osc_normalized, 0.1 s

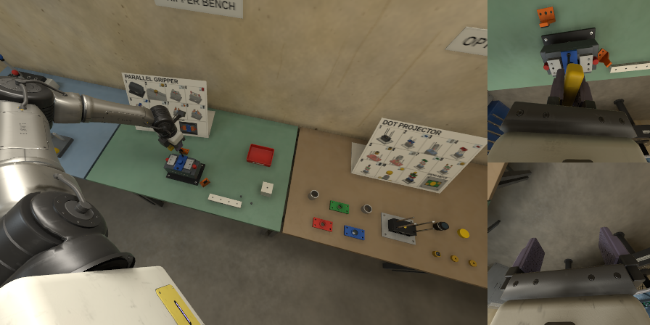R 368 -455 409, 0 0 -100, 0 -100 0, 94. L 311 557 209, 0 0 -100, 21 -98 0, 17. Base. Head 45 64. Camera 204 44 941, 31 31 -90, 71 -71 0

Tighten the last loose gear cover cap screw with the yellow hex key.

[0.000, 0.000, 0.000, 0.000, 0.000, 0.000, -1.00, 0.000, 0.000, 0.019, -0.001, 0.000, 0.030, 0.82, 0.000, 0.000, 0.000, 0.000, 0.000]
